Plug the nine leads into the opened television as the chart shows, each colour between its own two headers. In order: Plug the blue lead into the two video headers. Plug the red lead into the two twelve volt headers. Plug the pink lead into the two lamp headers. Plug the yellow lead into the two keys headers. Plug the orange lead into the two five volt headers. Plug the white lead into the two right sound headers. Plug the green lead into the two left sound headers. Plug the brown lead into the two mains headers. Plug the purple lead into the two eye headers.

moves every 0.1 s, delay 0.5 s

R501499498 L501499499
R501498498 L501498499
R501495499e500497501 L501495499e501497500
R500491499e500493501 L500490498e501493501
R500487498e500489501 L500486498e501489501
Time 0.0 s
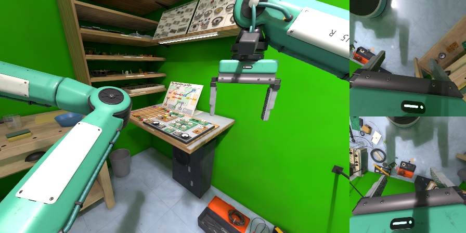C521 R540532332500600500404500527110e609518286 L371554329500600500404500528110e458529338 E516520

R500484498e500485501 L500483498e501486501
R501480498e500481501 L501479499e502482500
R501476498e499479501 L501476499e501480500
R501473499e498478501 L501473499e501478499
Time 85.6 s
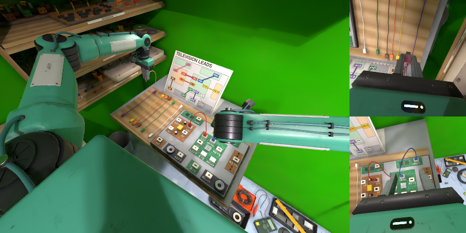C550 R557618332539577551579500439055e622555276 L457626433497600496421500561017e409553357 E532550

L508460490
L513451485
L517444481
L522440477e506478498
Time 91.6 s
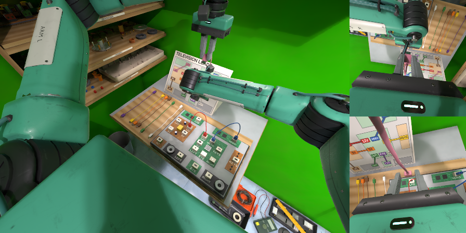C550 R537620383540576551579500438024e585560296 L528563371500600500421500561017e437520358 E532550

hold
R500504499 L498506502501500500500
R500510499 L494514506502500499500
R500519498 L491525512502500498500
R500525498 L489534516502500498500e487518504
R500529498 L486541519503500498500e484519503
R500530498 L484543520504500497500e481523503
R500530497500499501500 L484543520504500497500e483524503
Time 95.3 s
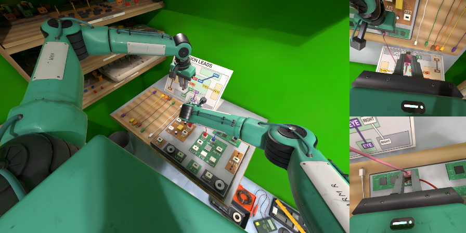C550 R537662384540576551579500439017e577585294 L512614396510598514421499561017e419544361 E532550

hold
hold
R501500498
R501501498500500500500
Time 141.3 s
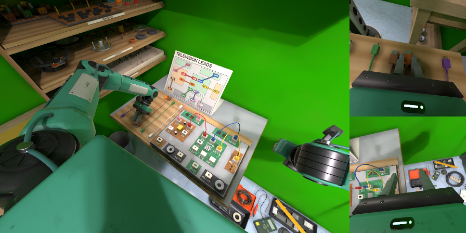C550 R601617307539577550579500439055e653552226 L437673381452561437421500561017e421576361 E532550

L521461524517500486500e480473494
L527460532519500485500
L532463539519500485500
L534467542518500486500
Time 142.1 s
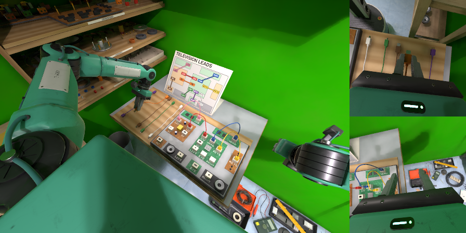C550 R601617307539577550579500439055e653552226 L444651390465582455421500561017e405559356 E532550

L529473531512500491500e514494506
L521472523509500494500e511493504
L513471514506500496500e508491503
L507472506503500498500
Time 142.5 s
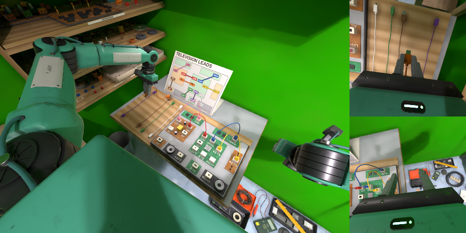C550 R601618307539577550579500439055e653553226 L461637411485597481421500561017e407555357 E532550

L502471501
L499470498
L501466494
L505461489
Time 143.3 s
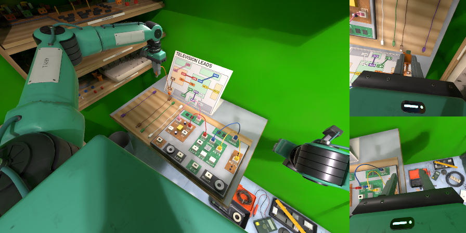C550 R601618307539577550579500439055e653553226 L475613427500600501421500561017e411548358 E532550

R469500510 L519444462e503480496
R459501516 L520450457e503481496
R451502518 L524462450e504483497
R446502518 L527475444e505487498
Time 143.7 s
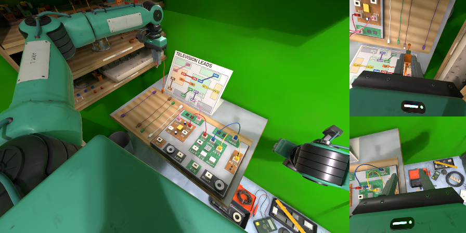C550 R601617307539577550579500439055e653552226 L478593421500600501421500561017e409541356 E532550

R445501517 L529488441e506491500
R446500516 L530496440e508492501
R446501516501500500500 L530500440e513490502
R446501516 L530500440
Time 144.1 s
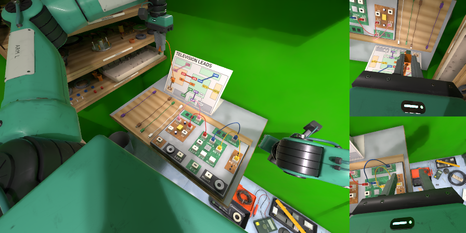C550 R588618312539577550579500439055e647553242 L486569405500600501421499561017e409531354 E532550

R446500517 L530499441
R447500517 L530499442
R450500516e450490532 L528500445e525486503
R456499514e454485525 L525500451e525486502
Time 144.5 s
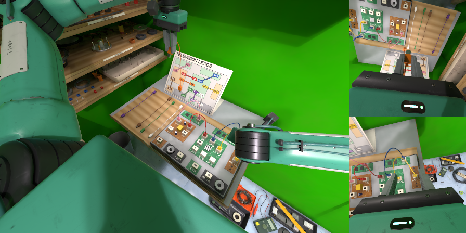C550 R565619320539577550579500439055e631557267 L498563381500600501421499561017e411527353 E532550

R469498509 L522500457e524488502
R482500505500500500500 L520500462e523490502
R492500503 L518499468e520491501
R495499501 L514500474e516492500
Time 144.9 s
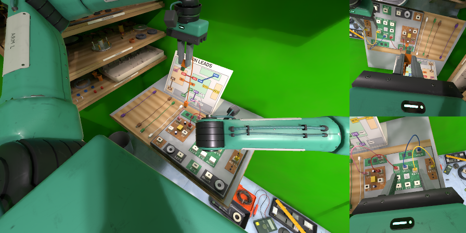C550 R542619328539577550579500438055e610560285 L510563357500600501421499561017e419522354 E532550

L509500481
L506499486
L504499492
L502499496
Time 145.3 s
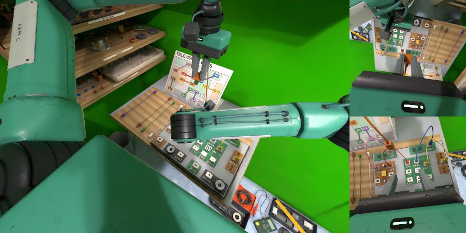C550 R528619333540577550579500438055e596557292 L520563339500600501421500561017e429515355 E532550

hold
hold
hold
hold
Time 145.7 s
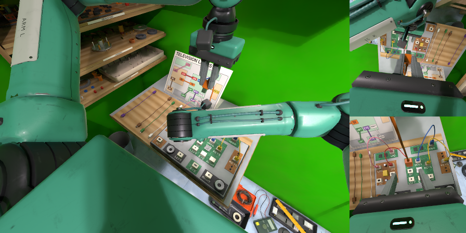C550 R526619333540577550579500438055e594557293 L524563331500600500421500561017e434512354 E532550

R501499498
hold
R501500498
hold
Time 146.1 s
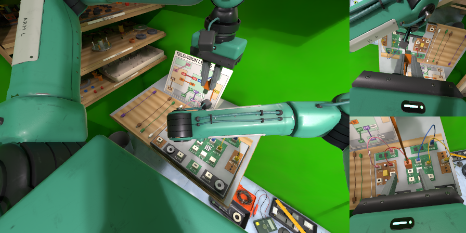C550 R526619333540577550579500438055e594557293 L524563331500600500421500561017e435512354 E532550

hold
hold
hold
hold
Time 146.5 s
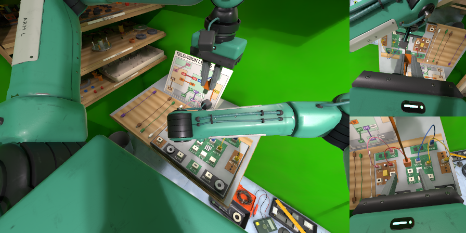C550 R526619333540577550579500438055e594557293 L524563331500600500421500561017e435512354 E532550

hold
hold
hold
hold
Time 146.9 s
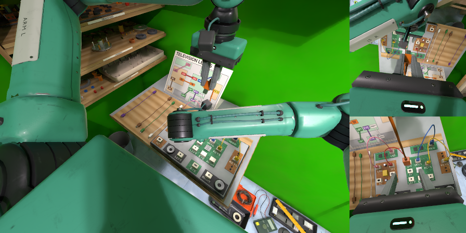C550 R526619333540577550579500438055e594557293 L524563331500600500421500561017e435512354 E532550

hold
hold
R507500506501499500494
R513502513501499500485
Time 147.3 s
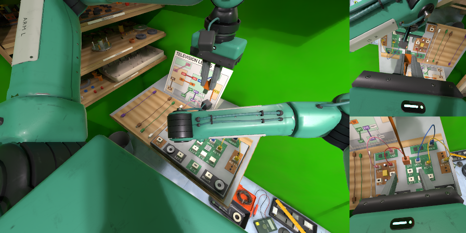C550 R526619333540577550579500438055e594557293 L524563331500600500421500561017e435512354 E532550

R516501516
R513500514
R508499508
hold
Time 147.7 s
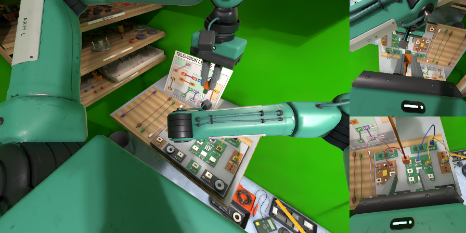C550 R526619333540577550579500438055e594557293 L524563331500600500421500561017e435512354 E532550

hold
R500499498500500499460
hold
R501499499
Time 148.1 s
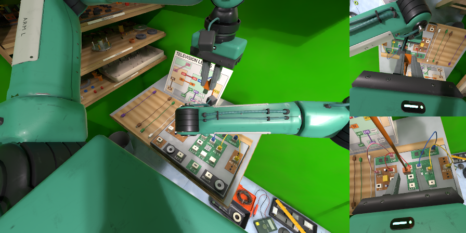C550 R532620340539576551579500439040e598556291 L524563331500600500421500561017e435512354 E532550

hold
hold
hold
R500506498 L497508503501500499500
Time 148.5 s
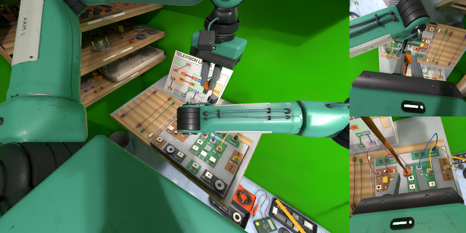C550 R533620340540576551579500439030e598556291 L524563331500600500421500561017e435512354 E532550

R500514499501500500500 L493519509502500498500
R501523501 L488533517502500498500
R501530503501501500500 L484542522503500497500
R501534503 L483549524504500497500e475528505
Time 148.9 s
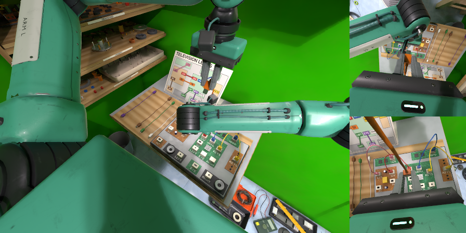C550 R533620340540576551579499439017e598556291 L524563331500600500421500561017e435512354 E532550

R502535501501500500500 L483551524505500497500e477527503
R502534500 L485549522505500497500e478528503
R502534500501500500500 L487546521504500497500e480528502
R501533499 L488544520504500497500e483527501
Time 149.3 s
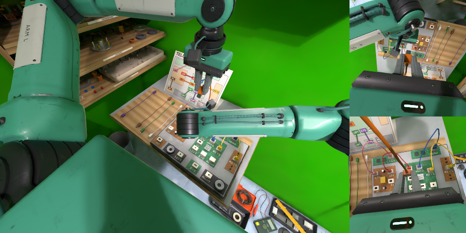C550 R533628341540576552579500439017e597560292 L520574337503600503421500561017e430518356 E532550

R501530499 L490541518504500497500e486523500
R501521499 L493530512
R501512498 L496518507502500499500
R501506498 L499509504
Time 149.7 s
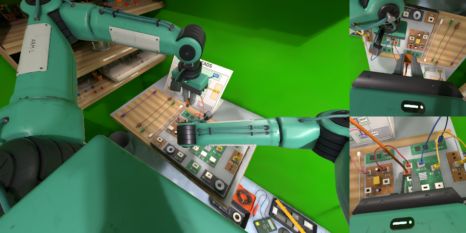C550 R534642342541575552579500438017e596568291 L514593346507599508421500562017e420530357 E532550

R500504499 L500505501
L500502500
R500500499
hold
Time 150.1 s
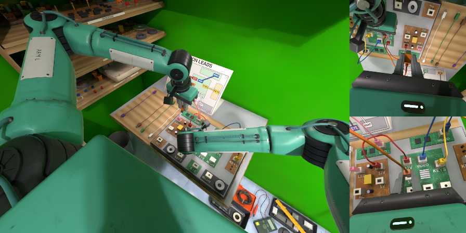C550 R534655342541575552579501438017e594576291 L510612354511599513421501562017e414539357 E532550

hold
hold
hold
R500500499
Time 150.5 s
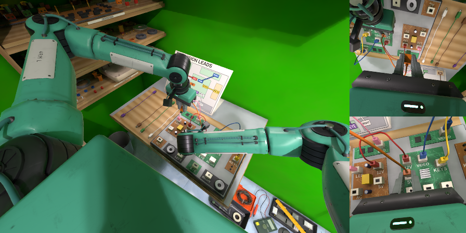C550 R534657343541575552579501438017e593577291 L509614356511598514421500562017e413541358 E532550

R500503499
R500505499
R501505499
R501504499
R501504499
R500505499
R500505499
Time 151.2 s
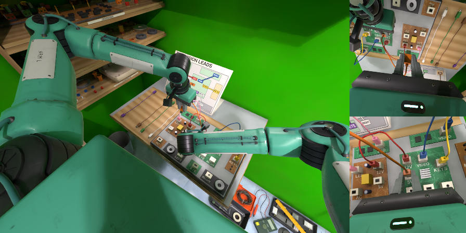C550 R534657343541575552579501438017e593578291 L509614356511598514421500562017e413541358 E532550

R500506499
R501506499500500500500
R501507499
R501508499
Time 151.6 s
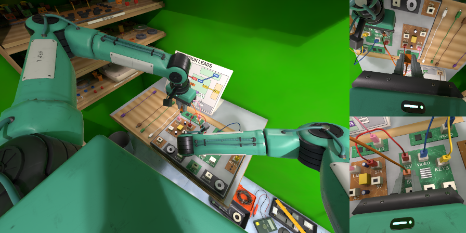C550 R534660343541575553579501438017e593579291 L509614356511598514421500562017e413541358 E532550

R501508500
R501510500
R501499499499500501500
hold
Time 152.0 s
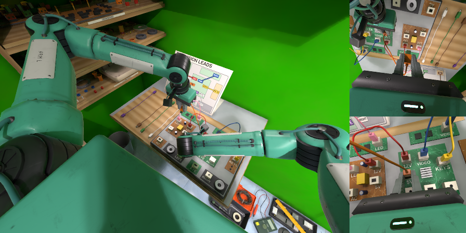C550 R534662343541574553579501438017e592581291 L509614356511598514421500562017e413541358 E532550

hold
hold
hold
hold
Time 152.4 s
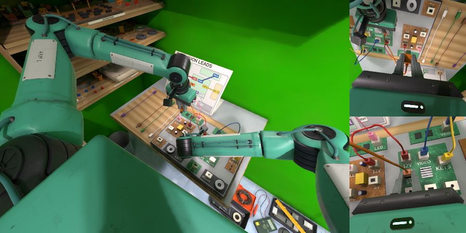C550 R534663344542573554578500438017e591582292 L509614356511598514421500562017e413541359 E532550

R500500499
hold
hold
R500501499500500500514
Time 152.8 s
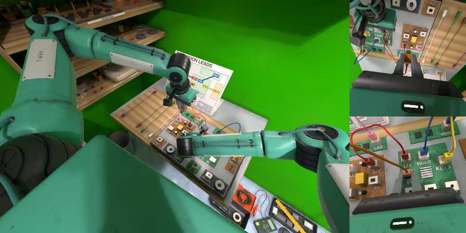C550 R534662343541574553579500438017e592581291 L509614356511598513421500562017e413541358 E532550

R500501499500500500513
R500500499
hold
R499494496
R495487491
R493477490
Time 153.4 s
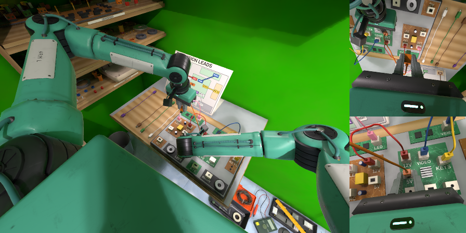C550 R534663343541574553578500438025e592581291 L509614356511598514421500562017e413541358 E532550

R495468492
R504460493500500500505 L501504499502500498500
R515453493499500501500 L503514501506500496500
R527449490499500501509 L506526502511500493500
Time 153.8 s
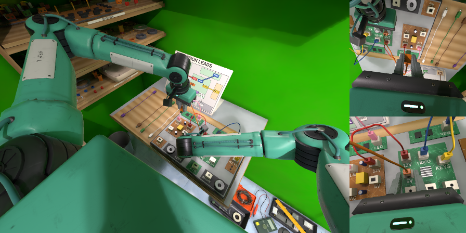C550 R534661342541574553578500438030e592581291 L509614356511598514421500562017e413541358 E532550

R537450487499500501500 L509537503515500489500
R540455486499500501508 L509542503516500487500
R539460487499500500500 L509542503516500487500e503532503
R532468489499500500503e529473479 L507539502513500489500e504529504
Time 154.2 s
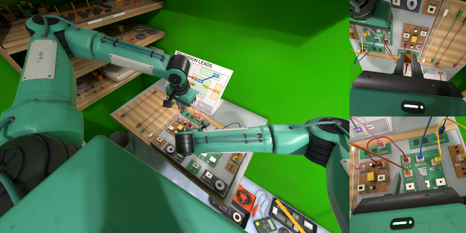C550 R533647339541575553579500438035e594574291 L510616356513598516421501562017e413541358 E532550

R523478492499500500500 L504535500510500492500
R514487495 L502533499507500494500
R506495497 L501533499505500496500
L500528499
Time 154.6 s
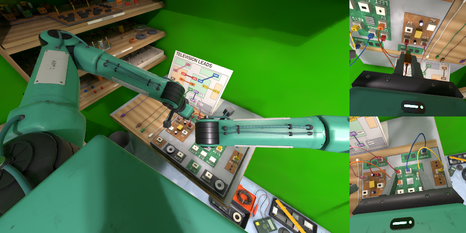C550 R548626334539576552579501439052e611560284 L513632358527589535421500561017e412551359 E532550

L499521499501500499500e506510501
L500512498501500499500e505506501
L501507498
hold
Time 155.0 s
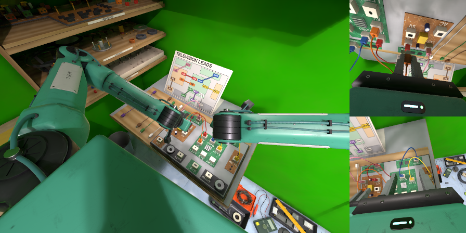C550 R557618332539576551579500439055e620552277 L514647359537580547421500561017e414564360 E532550

L500500499
hold
hold
hold
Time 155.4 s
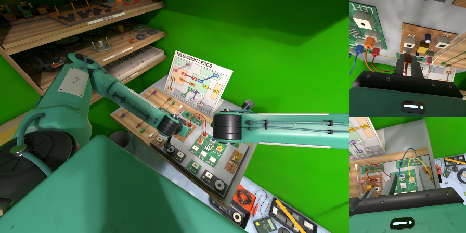C550 R557618332540576551579500439055e621551277 L514656359538579548421500561017e416569360 E532550

L501500499
L501503499
L500504498
L499505498
L499505498
L500505498
L500504499
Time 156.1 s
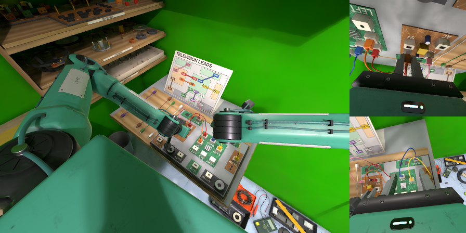C550 R557618332540576551579500439055e621551277 L514657359538579549421500561017e416570360 E532550

L500505499
L500506499
L500506499
L499507499
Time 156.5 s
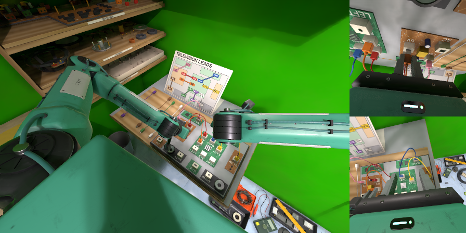C550 R557618332540576551579500439055e621551277 L514659359538579548421500561017e416572360 E532550

L499508499
L499508498
L500499499500500500500
hold
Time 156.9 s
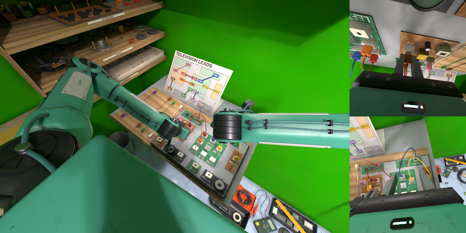C550 R557618332540576551579500439055e621551277 L514661359538578549421500561017e417573360 E532550

hold
L500499499500500501500
hold
hold
